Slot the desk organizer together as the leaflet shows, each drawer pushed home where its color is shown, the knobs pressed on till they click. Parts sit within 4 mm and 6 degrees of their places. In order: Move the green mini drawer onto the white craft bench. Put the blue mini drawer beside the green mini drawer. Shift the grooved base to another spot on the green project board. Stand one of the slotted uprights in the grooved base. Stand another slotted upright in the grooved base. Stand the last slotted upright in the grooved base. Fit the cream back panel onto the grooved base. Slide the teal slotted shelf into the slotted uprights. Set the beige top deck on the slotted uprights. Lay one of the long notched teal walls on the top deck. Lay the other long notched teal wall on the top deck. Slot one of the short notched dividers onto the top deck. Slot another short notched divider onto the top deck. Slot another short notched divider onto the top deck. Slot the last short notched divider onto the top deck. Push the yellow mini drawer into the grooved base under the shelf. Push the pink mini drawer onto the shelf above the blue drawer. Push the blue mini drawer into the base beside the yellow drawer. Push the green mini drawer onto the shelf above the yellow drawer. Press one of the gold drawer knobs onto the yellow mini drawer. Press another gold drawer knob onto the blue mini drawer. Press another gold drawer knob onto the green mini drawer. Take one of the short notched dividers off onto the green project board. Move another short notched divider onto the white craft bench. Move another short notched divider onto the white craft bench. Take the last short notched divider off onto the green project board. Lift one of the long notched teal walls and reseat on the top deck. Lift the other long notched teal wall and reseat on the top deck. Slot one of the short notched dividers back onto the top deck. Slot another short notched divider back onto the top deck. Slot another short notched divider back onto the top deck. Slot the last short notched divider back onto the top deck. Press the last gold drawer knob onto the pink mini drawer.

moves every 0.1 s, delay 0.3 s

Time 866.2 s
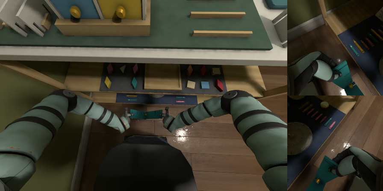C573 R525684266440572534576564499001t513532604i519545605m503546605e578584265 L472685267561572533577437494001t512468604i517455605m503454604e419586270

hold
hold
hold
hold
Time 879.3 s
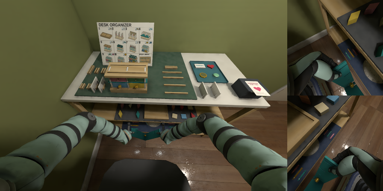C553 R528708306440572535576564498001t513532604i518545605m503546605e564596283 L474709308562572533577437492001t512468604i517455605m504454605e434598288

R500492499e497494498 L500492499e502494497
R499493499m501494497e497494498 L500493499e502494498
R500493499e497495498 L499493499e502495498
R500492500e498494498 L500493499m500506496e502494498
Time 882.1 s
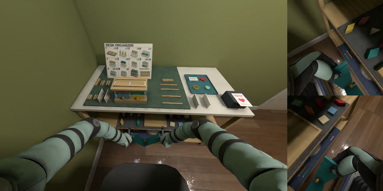C548 R528712316440572535576564498001t513532604i518545605m503546605e560598287 L475712319562572532577437492001t513468604i517455605m504454604e438600292

R501493499e498494499 L500493499e502495498
R501493499e498495499 L500493499e502495498
R500493499e498495498 L499493499e502495498
R500493499e498495498 L499493499e501495498
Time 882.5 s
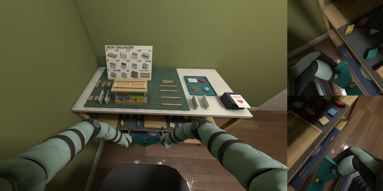C548 R528712317440572535576564498001t513532604i518545605m503546605e559599288 L475713320562571533577437492001t513468604i517454605m503454605e439601293

R500493499e498495499 L500493499e501495498
R500493499e498495499 L500493499e502495498
R500493499e498495499 L500493500e502495498
R500493499e498495499 L500493500e502495498
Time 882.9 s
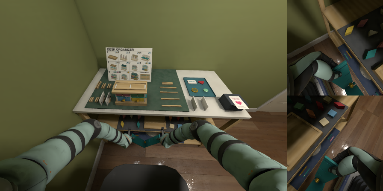C547 R529712319440572535576564498001t513532604i518545605m503546605e559599288 L475713321562572532577437492001t513468604i517454605m503454605e439601293

R500493499e498495499 L500494499e501496498
R500493499e498495498 L500494499e501496498
R500493499e498495498 L500493499e502495499
R500493499e498495498 L500493499e502495499
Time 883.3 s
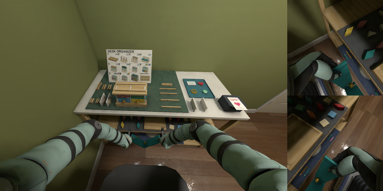C547 R529713319440572535576564498001t513532604i518545605m503546605e558599289 L475713322562572532577437492001t513468604i517454605m503454605e440601294

R500494499e498496498 L500493499e501495499
R500494500e498496498 L500493499e501495499
R500493499e498495499 L499493499e501495498
R500493499e498495499 L500494499t501485493i500508497e501496498
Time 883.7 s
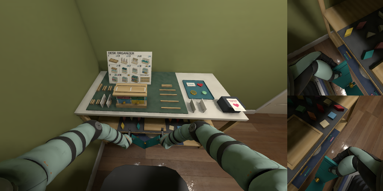C546 R529713320440572535576564498001t513532604i518545605m503546605e558599289 L475713323562571533577437492001t513468604i517454605m503454605e440601294

R500493499e498495499 L500494499e502496498
R500494499e498496499 L500494499e502495499
R500494499e498496498 L500493499e501495499
R500494499e499496498 L500493499e501496499
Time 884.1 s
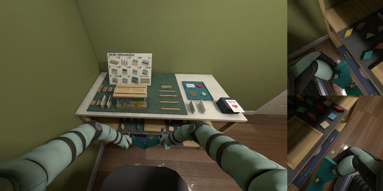C546 R529713321440572535577564498001t513532604i518545605m503546605e557599289 L475714324562572532577437492001t513468604i517454605m503454605e440602294

R501493499e499495499 L500494499e501496498
R500494498e498495499 L500494499e502496498
R500494499e498496499 L500493500e501495499
R500493499e499496499 L500493500e501496499
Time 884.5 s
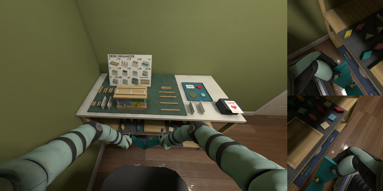C546 R529713322440572535576564498001t513532604i518545605m503546605e557600290 L475714325562572533577437492001t513468604i517455605m503454605e441602294

R500493499e499495499 L499494499e501496498
R501494499e498496499 L499494499e501496498
R501494499e498496499 L500494499e501496499
R500494499e499496499 L500494499e501496499
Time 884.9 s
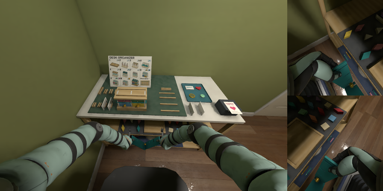C545 R529713323440572535576564498001t513532604i518545605m503546605e556600290 L475714326562572532577437492001t513468604i517455605m503454605e441602295

R500494499e499496499 L500494499e501496499
R500494499e498496499 L500494498e501496499
R500494499e498496499 L500494498e501496498
R500494499e499496499 L500494499e502496498
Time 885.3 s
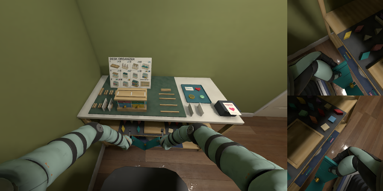C545 R529714324440572535577564498001t513532604i518545605m503546605e556600290 L475714326562572532577437492001t513468604i517455605m503454605e441602295

R500494499e499496499 L500494499e502496499
R500494499e499496499 L500494499e501496499
R500494499e499496499 L500494499e501497499
R500494498e498496499 L500495500e501497499
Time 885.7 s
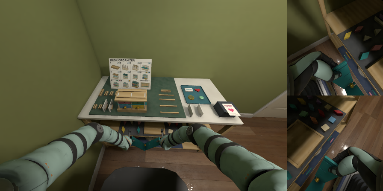C545 R529714324440572535576564498001t513532604i518545605m503546605e555600290 L475714327562572532577437492001t513468604i517455605m503454605e442602295

R500494498e498496499 L500495500e501497499
R500494499e499497499 L500494499e501496499
R500495499e499497498 L500494499e501496499
R500495499e498497499 L500494499e501497499
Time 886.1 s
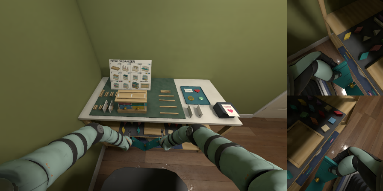C545 R529714325440572535577564498001t513532604i518545605m503546605e555600291 L475715327562572532577437492001t513468604i517455605m503454605e442602295

R500494499t503516494e499496499 L500495499e501497499
R500494500e499496499 L500495499e501497499
R501495499e499497499 L500495499e501497499
R501495499e499497499 L500494499e500496499
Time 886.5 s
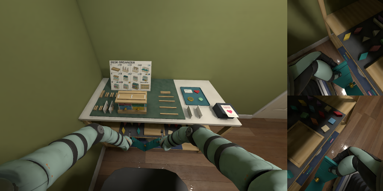C544 R529714325440572535576564498001t513532604i518545605m503546605e555600291 L475715328562572532577437492001t513468604i517455605m503454605e442602295

R500495499e499497499 L500494499e500496499
R500495499e499497499 L499495499e501497499
R500495498e499497500 L499495499e501497499
R500494498e499496500 L500495499e501497499
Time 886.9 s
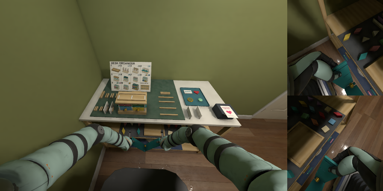C544 R529714326440572535576564498001t514532604i518546605m503546605e554600291 L475715328562572532577437492001t513468604i517455605m503454605e442603295

R500494499e499496500 L500495499e501497499
R500495499e499497499 L500495499e501497499
R500495499e499498499 L500495499e501497499
R500495499e499497499 L500495499e501497499
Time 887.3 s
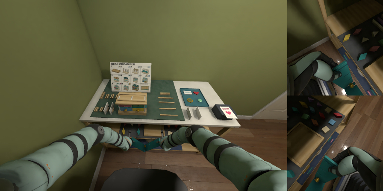C544 R529715326440572535576564498001t514532604i518546605m503546605e554600291 L475715329562572532577437492001t513468604i517455605m503454605e443603295

R500495499e499497499 L500495499e500497500
R500496499e499498500 L500495499e500498500
R500496499e499498500 L500496499e500498499
R500495498e499497499 L500495499e501498499
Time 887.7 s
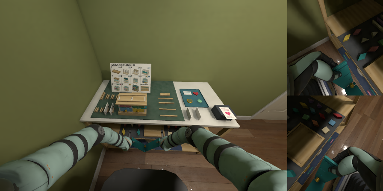C544 R529715326440572535577564498001t514532604i518546605m503546605e554601291 L475715329562572532577437492001t513468604i517455605m503454605e443603295

R500495499e499497499 L500495499e501497499
R500495499e499497499 L499496499e501497499
R500496498e500498500 L499496499e501498500
R501495499e500497500 L500495499e500497500
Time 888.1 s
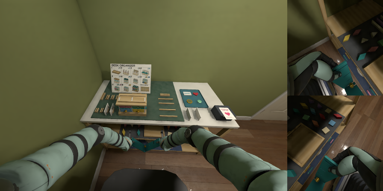C544 R529715327440572535577564498001t514532604i518546605m503546605e554601291 L475715329562572532577437492001t513468604i517455605m503454605e443603295

R501496499e499498499 L500496499e500498499
R500496499t501516493e499498499 L500496499e501498499
R500496499e499498499 L500496499t502485495m500506497e501498499
R500495499e500498500 L500496499e500498500
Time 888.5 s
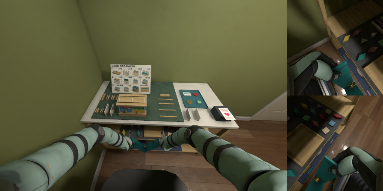C544 R529715327440572535577564498001t514532604i518546605m503546605e554601291 L475715330562572532577437492001t513468604i517455605m503454605e443603296

Re500498500 L500496499e500498500
R500496499 L500496499e500498500
R500496499 L500496499e501498499
R500496499 L500496499e501498499
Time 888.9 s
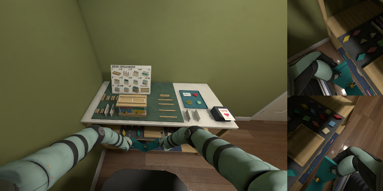C543 R529715327440572535577564498001t513532604i518546605m503546605e553601291 L475715330562572532577437492001t513468604i517455605m503454604e443603296

R500496498 L500496498e501498499
R501496498 L500496498e500498500
R501496499 L500496499e500498500
R500496499 Le501499500
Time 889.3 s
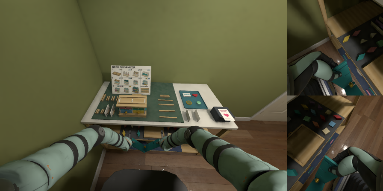C543 R529715327440572535577564498001t513532604i518546605m503546605e553601291 L475715330562572532577437492001t513468604i517455605m503454604e443603296

L500496499
R500497499
R500496499 L499497499
Re499498498 L499496500e501498498
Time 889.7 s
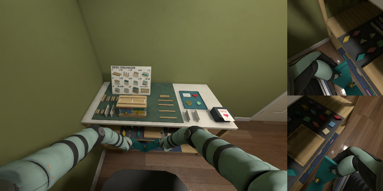C543 R529715327440572535576564498001t513532604i518546605m503546605e553601291 L475715330562572532577437492001t513468604i517455605m503454604e443603296

R500497499 Le502498497
R500496499 L500497499
L500497498
R501497499
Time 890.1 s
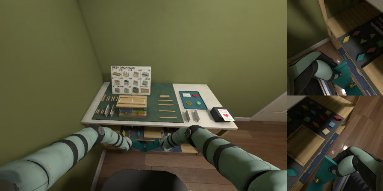C543 R529715327440572535577564498001t513532604i518546605m503546605e554601291 L475715330562572532577437492001t513468604i517455605m503454604e443603296

R500497499 L500497499
R500497499 L500497499
R500497499e499499498 Le502499497
R500497499e498499497 L500497499
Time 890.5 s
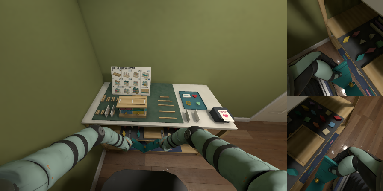C543 R529715328440572535577564498001t513532604i518546605m503546605e554601291 L475715330562572532577437492001t513468604i517455605m503454604e443603296

R500496498e499499498
L500498498
L500497499
hold
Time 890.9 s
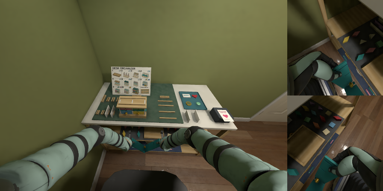C543 R529715328440572535576564498001t513532604i518546605m503546605e553601291 L475715330562572532577437492001t513468604i517455605m503454604e443603296

hold
R500497499
L500497499
hold
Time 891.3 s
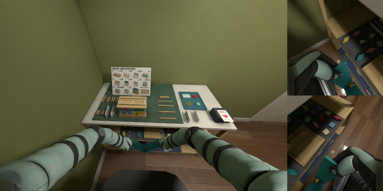C543 R529715328440572535577564498001t513532604i518546605m503546605e553601291 L475716330562572532577437492001t513468604i517455605m503454604e444603296

hold
R500497499
hold
hold
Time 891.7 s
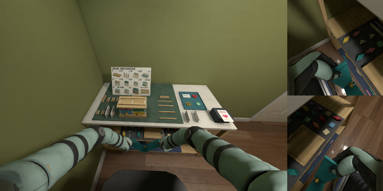C543 R529715328440572535577564498001t513532604i518546605m503546605e554601291 L475715330562572532577437492001t513468604i517454605m503454604e443603296

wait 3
L499497499
Le496501498
R501497499e504500498 L500497499
R501496498e508500500 L500496498e495500499
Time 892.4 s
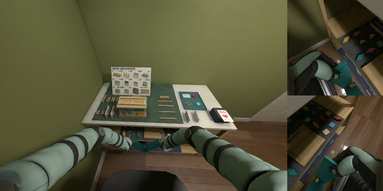C543 R529715328440572535577564498001t513532604i518546605m503546605e554601291 L475715330562572532577437492001t513468604i517454605m503454604e443603296

R500495498e507499501 L500496498e493500500
R500494499e507498502 L500495499e493500501
R500493499e508497502 L500493500e493498502
R500493499e508497503 L500492499e493497503
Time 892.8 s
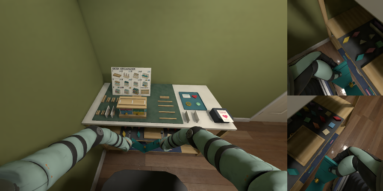C543 R529715328440572535577564498001t513532604i518546605m503546605e555601291 L475715330562572532577437492001t513468604i517454605m503454604e442603296

R500492498e509496503 L500491499e493495504
R500490498e510495504 L500490499
R501488498e512493504 L501488499
R501487498501500501500e512493504 L500487499501500500500
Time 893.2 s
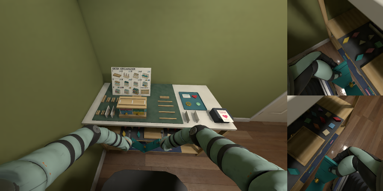C543 R529712328440572535577564498001t513532604i518546605m503546605e559600292 L475713330562572532577437492001t513468604i517454605m503454604e438603297

R500486498e511492505 L500486498
R500485498501499500500 L500485498
R500484498 L500484498501500499500
R499483498501500500500 L500482498
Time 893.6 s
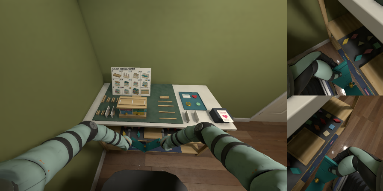C543 R529708327440572535576564498001t513532604i518546605m503546605e564597294 L475709330562571533577437492001t513468604i517454605m503454604e435599299

R500482498 L500482497501500500500
R500482498501500501500 L500482498
R500483498 L500483498t501485494
R500483498501500500500 L499483497501500499500
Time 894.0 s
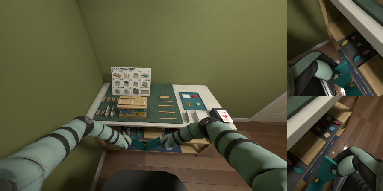C543 R529701327440572536577564500001t513532604i518546605m503546605e568592296 L475701330562571534577437491001t513468604i517454605m503454604e431594303

R500483498 L500483497
R500483499 L500484498501500500500
R499484499501500500500 L500484499
R500484499 L500485499
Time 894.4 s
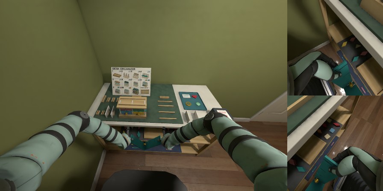C543 R529694326440571537577564500001t513532604i518546605m503546605e572587299 L475694329562570535577437490001t512468604i517454605m503454604e428589305

R500485498 L500486498
R499487498 L500487498501501500500
R500489498501500501500 L500489498
R500490499 L500490498
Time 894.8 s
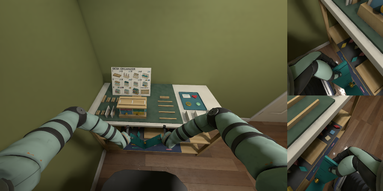C543 R529687326441571538577564501001t513532604i518546605m503546605e574582301 L475688329562570536577437490001t512468604i517454605m503454604e426585307

R500491499 L500491498
R500492498 L499493498
R500494498 L499494499
R500495498 L500495499
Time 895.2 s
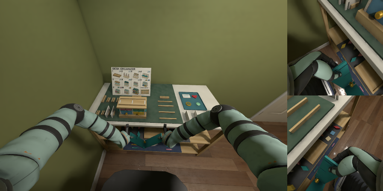C543 R529683326440570539576565502001t513532604i518546605m503546605e576578302 L475683328562570536577437488001t512468604i517454605m503454604e424581309

R500495499 L500496499501500500500
R500496499t501515494i498491496m501493497 L500496499
hold
R500497499 L500497499
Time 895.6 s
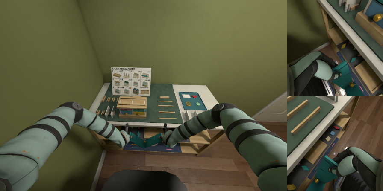C543 R529681325440570539576565501001t513532604i518546605m503546605e577577302 L475682328562570536577437488001t512468604i517454605m503454604e423580309

hold
hold
hold
hold
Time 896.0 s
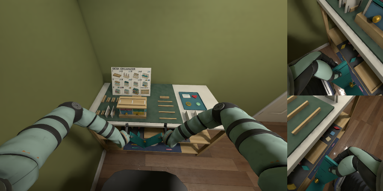C543 R529680325440570539576565502001t513532604i517546605m504545605e577576302 L475681328562570536577438488001t512468604i517454605m503454604e423579309

R500499498
L500499498
hold
hold
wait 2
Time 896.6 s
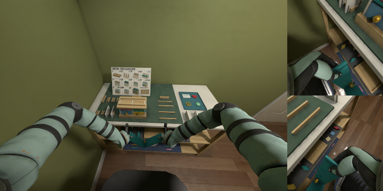C543 R529680325440570539576565502001t513532604i517546605m504545605e577576302 L475681328562570536577438488001t512468604i517454605m503454604e423579309

R499498499 L501497499
R499497499
R500496498 L500496499
R500496498 L500495499
R500495499 L500495499
R500494500 L500495499
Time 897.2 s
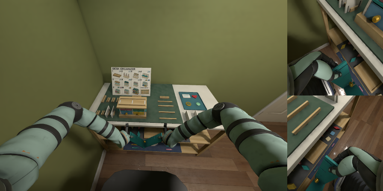C543 R529680325440570539576565502001t513532604i517546605m504545605e577576302 L475681328562570536577438488001t512468604i517454605m503454604e423579309

R500494499 L500493499
R500493499501500500500 L500492499
R501492499 L500492499
R501490499 L500490498
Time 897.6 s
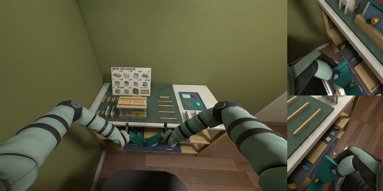C543 R529678325440570539576565502001t513532604i517546605m504545605e578574303 L475679328562570536577438488001t512468604i517454605m503454604e423578310

R500489499 L500489498
R500488499 L500488499
R500487498 L501487499
R500485498 L501485500501500499500
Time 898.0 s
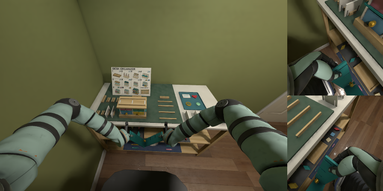C543 R529675325440570539576565502001t513532604i517546605m504545605e579572303 L475675327562570536577438488001t512468604i517454605m503454604e422575310

R500484499 L501484499
R500483499 L501483499
R499482499501500500500 L500482499
R499481499 L500481498
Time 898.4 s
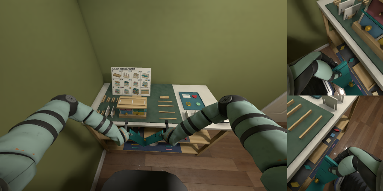C543 R529669325440570539576564502001t513532604i517546605m504545605e580568304 L475670327562569537577437488001t512468604i517454605m503454604e421571311

R500480499e505487501 L500480498501500500500e495488501
R500479499 L499479499e495487501
R500479498 L500479498e496486501
R499479498t500515494i500492497m500494497 L500479498
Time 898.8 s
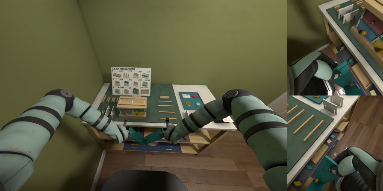C543 R529662325440569540576564502001t513532604i517546605m504545605e581562305 L475662327562569537577437487001t512468604i517454605m503454604e420565312

R500479498 L500479498
R500479498501500500500 L500479499
R499479499 L499479499
R499480499 L500480499501500500500
